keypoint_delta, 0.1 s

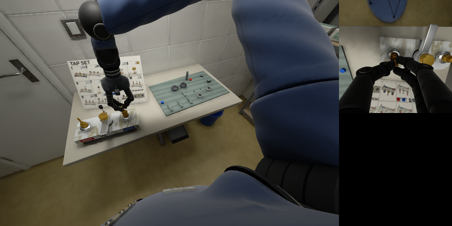R -244 437 415, -8 100 -5, -94 -9 -32, 0, tips 0 -10 176, 15 9 178, -15 4 175. Base. Camera 590, 0 77 64, 100 0 0

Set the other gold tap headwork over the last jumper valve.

R500506500504500501495499498t500507497i500489495m500499499 B500500500
